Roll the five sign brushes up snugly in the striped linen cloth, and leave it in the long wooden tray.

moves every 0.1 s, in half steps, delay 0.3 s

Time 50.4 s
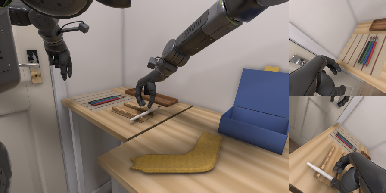C518 R503555397500600500423500564019t515530624i524564625m507563625r490540566l479539560e551468322 L424531406500600500527500404038t515479624i524427625m506427625r490460566l479461560e352478367

R497540498
R498536499
R497524498
hold
hold
Rt500502500i500497500m500498500
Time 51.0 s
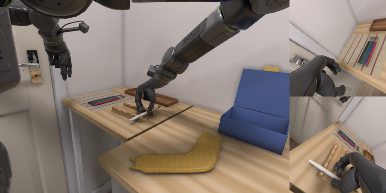C518 R502561397500600500423500564019t515530624i524564625m507563625r490540566l479539560e551471325 L424531406500600500527500404038t515479624i524427625m506427625r490460566l479461560e352478367

Rt500504500i500495500m500496500
Rt500504500i500495500
Rt500504500i500495500m500496500
Rt500504500i500495500m500496500
Rt500499500i500495500m500496500
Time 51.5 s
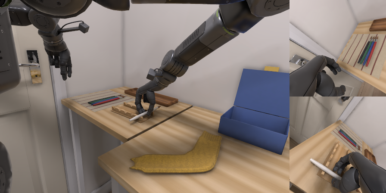C518 R502563397500600500423500564015t515532624i524562625m507561625r490540566l479539560e551471325 L424531406500600500527500404038t515479624i524427625m506427625r490460566l479461560e352478367

Rt500502499i499498499m499500500
R498498499t501505498m499500499r500501498l500500498
hold
Rt501506499i500498500m500498500r500500497l501500497
Rr500500497
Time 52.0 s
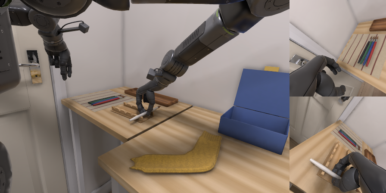C518 R502563397500600500423500564010t515532625i524556626m507557625r490540566l479539560e551471325 L424531406500600500527500404038t515479624i524427625m506427625r490460566l479461560e352478367

Ri500497499m500497499l500501498
hold
hold
R497490501
R493480503
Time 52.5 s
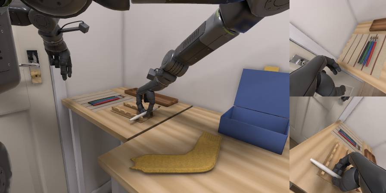C518 R503563397500600500423500564009t515534624i524557626m506558625r490540562l479539556e551471325 L424531406500600500527500404038t515479624i524427625m506427625r490460566l479461560e352478367

R480472516498500496500
R465470530494500494500
R443478549490502489500
R430488567488504485500
R418496578486504484500
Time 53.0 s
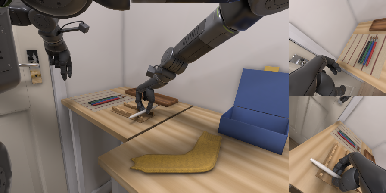C518 R501560398500600500423501564009t515534624i524557625m506557625r490541561l479540556e550471325 L424531406500600500527500404038t515479624i524427625m506427625r490460566l479461560e352478367

R414498583485504483500
R412498584486504482500
R410500583486504482500e411570619
R410500583486502482500
R411500581486502482500
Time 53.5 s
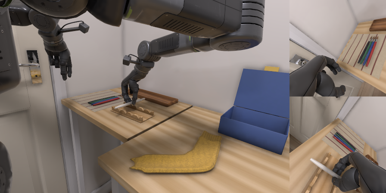C518 R486558413511599489425516565009t515534624i524557625m506557625r490541561l479540556e544491343 L424531406500600500527500404038t515479624i524427625m506427625r490460566l479461560e352478367

R411500581486502482500
R415502579486502482500
R417502575486502482500
R423500570489502484500
R441500553491502487500
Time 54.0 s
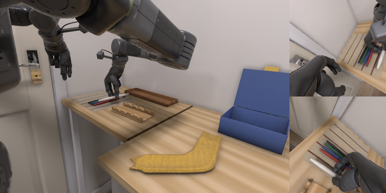C518 R465558433525594475431535563009t515534624i524557625m506557625r490541561l478540556e519503371 L424531406500600500527500404038t515479624i524427625m506427625r490460566l479461560e352478367

R462500535495500492500
R483500515499500494500
hold
hold
hold
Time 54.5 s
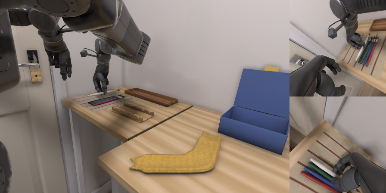C518 R449559448535587465437550560009t515534624i524557625m506557625r490541561l479540556e489501386 L424531406500600500527500404038t515479624i524427625m506427625r490460566l479461560e353478367

hold
R496508500t499505499m500499500r499501499l500500499
R496518500
R496526500
R497524501t500504499
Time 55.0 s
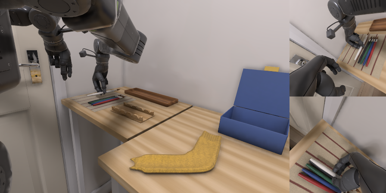C518 R449559449536587466438550560009t515534624i524557625m506557625r490541561l478540556e487501386 L424531406500600500527500404038t515479624i524427625m506427625r490460566l479461560e353478367

R497516501t500501500i500499500m500499500
Rt500499500i500501500m500500499
Rt500498500i500502500m500501500
Rt501498500i500503500m500502500
Rt500497500i500503500m500503500
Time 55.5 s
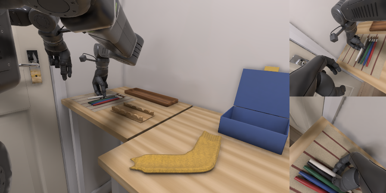C518 R448564450536587465437550560009t514534625i524557625m506558626r490541560l478540555e485503386 L424531406500600500527500404038t515479624i524427625m506427625r490460566l479461560e353478367

Rt501497500i500504500m500504500r500500502l500500502
Rl501499502
Rt501500499i500503500l501499503
R499498497i500503500m500502500r500500502l501499503
R499496497r500500502l500500502
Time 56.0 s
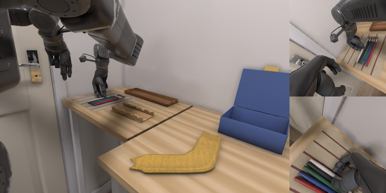C518 R448564450536587466437550560016t514530625i524560625m506561625r490541561l478540555e485503386 L424531406500600500527500404038t515479624i524427625m506427625r490460566l479461560e353478367

R499488497m500502500r500500502l500500502
R499478497500502500500t500499501i500503501m500503501r500500502
R507464497503508502500i500501501m500501501 L501502498500504500500
R517456499508518503500t500497500i500502500m500502500r500499501 L508506498500510500500
R538460500516532505500e570490483 L514516500500520500500
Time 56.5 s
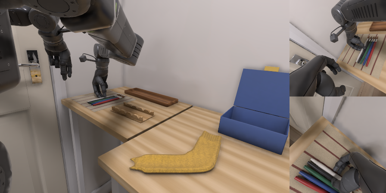C518 R448564450536587466437550560018t515530624i524563625m506563625r490541564l478539559e485503386 L424531406500600500527500404038t515479624i524427625m506427625r490460566l479461560e353478367

R552468500522546509500 L523522501500528500500e498524499
R567478499528556513500t500497500i500503500m500503500 L527528503500534500500e497532498
R568480500530562512500t500497500 L528530504501536498500e499538497
R571482500530564512500t500495500i500505500m500505500 L528532504501538498500e499534497
R569482499530564512500t500497500i500502500m500502500 L528532504501538498500e502538497
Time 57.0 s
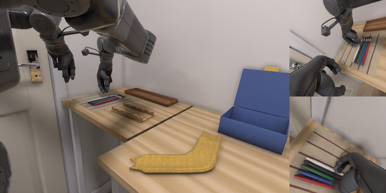C518 R454556450527591468449542576024t515528624i524566625m506566625r490540566l478539560e497501383 L427534407500600500515500401038t515479624i524427625m506427625r490460566l479461560e353480367

R566486497528562508500t500496500i500504500m500504500 L532532506501538498500e505536496
R557490496524562503500 L533532507500538496500e505530496
R545498493517562496500 L536534511500536493500
R537506490512562489500m500501500 L537536516499536487500
R529512488507560485500 L540538518495536485500
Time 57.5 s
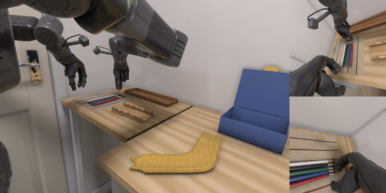C518 R470552451505599484494516599033t515523624i524571625m506571625r490540566l478539560e518502372 L435542408500600500484500401038t515479624i524427625m506427625r490460566l479461560e353489367

R525514487503558483500 L542536519495534485500
R525516487502556482500 L543534518495534485500
R522514488502552482500 L541532517497532486500
R516510489500540486500 L530524512499524487500
R513506491499528490500 L522516507499516490500
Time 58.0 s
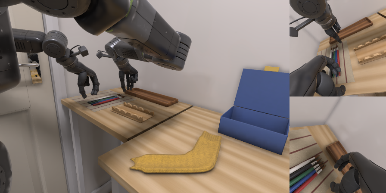C518 R480554450507599492543504590037t515521624i524573625m506573625r490540566l478539560e518504371 L445551412508600496455500411038t515479624i524427625m506427625r490460566l479461560e355496365

R506502494499516494500
L503500499
hold
L498498499500500500500
hold
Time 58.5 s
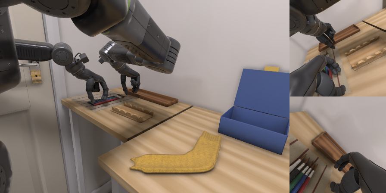C518 R484557448514598489569498572037t515521624i524573625m506573625r490540566l478539560e512507374 L452557415515598492439503421038t515479624i524427625m506427625r490460566l479461560e360501364

hold
L498498496
R498500499 L498502496
R498506499 L498508496
R498516499 L497516498
R499526497 L497524498500502500500e506508499
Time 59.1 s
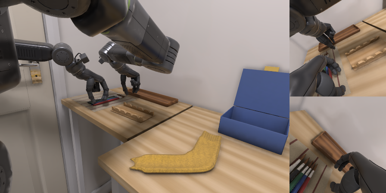C518 R484557448514598489569498572037t515521624i524573625m506573625r490540566l478539560e511507374 L452557416515598491439503421038t515479624i524427625m506427625r490460566l479461560e360501364

R499528497502500501500 L496528500e505514496
R498526499 L498526499e507520493
R498518499 L498520499501500498500e506524490
R498516496501500498500 L499516497e506524490
R498512496 L497512498e504520493
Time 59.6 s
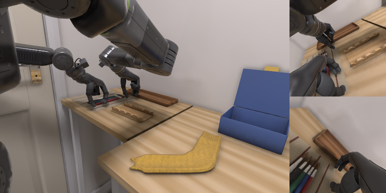C518 R484562448514598489569498572037t515521624i524573625m506573625r490540566l478539560e511509374 L452562416515598491438502421038t515479624i524427625m506427625r490460566l479461560e360503364

R497508498 L498510496
R498506499
hold
Rt501499500 L498508499
Rt501499501 Lt500501501
